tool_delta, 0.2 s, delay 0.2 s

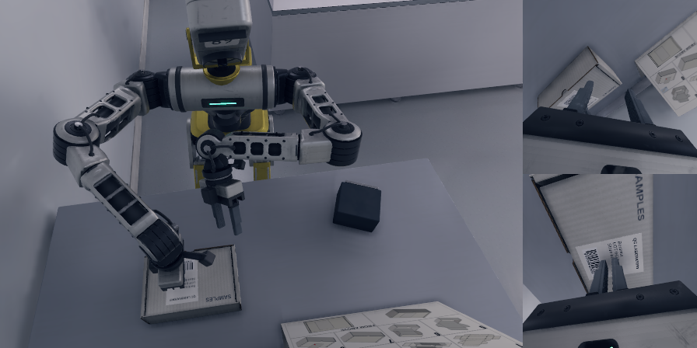R -188 785 247, 0 100 0, 15 0 -99, 9. L -71 722 349, 16 79 -59, 68 -53 -51, 58. Base. Camera 887, 1 82 57, 100 -1 0

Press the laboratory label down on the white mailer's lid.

R499466510500500500501 L513519498507507469508 B500500500
